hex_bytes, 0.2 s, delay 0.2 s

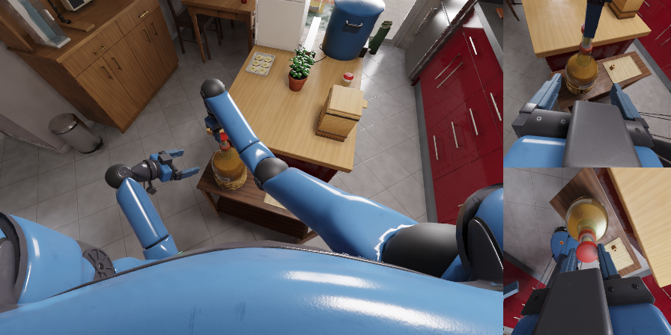R -120 635 492, 0 100 0, 69 0 72, 39. L -243 628 365, 60 57 56, 68 0 -74, 94. Camera 1752, 0 88 48, 100 0 0

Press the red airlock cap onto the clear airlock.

7FC803820800800800AF28007FF7FF800800800000
